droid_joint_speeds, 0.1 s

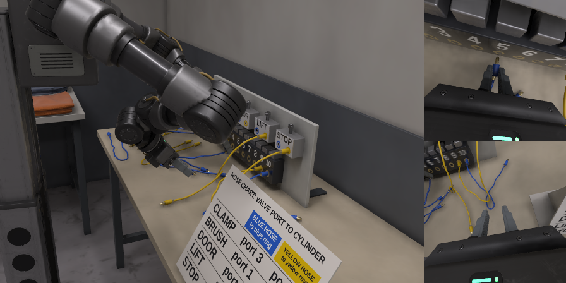R joints 61 30 -123 136 -39 -98 149, 348 -165 196, 69 13 -71, 18 -98 0, 30. L joints 59 27 -99 75 -38 -42 134, 600 234 69, 46 8 -88, 18 -98 0, 13. Torso joints 941. Base. Camera 155 -1164 687, 24 90 -37, 97 -25 3

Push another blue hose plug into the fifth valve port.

[0.00, 0.00, 0.00, 0.00, 0.00, -0.01, -0.01, 0.73, 0.01, -0.04, 0.03, -0.08, -0.02, 0.03, -0.02, 1.00, 0.000, 0.000, 0.000, 0.00]
